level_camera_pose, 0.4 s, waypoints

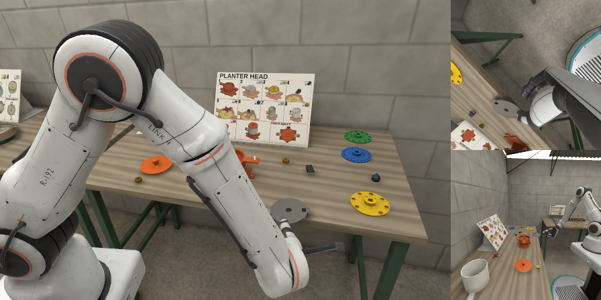R 121 613 552, 8 16 98, 11 98 -17, 37, tips 21 37 177, 33 96 178, 9 96 178, -14 57 94, -31 56 85. Base. Camera 627, -4 52 86, 100 7 0
R530653388508516598511598483037t500500500i500500500m500500500r500500500l500500500 B500500500

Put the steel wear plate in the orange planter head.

R530655390530504595509599493037t500499500
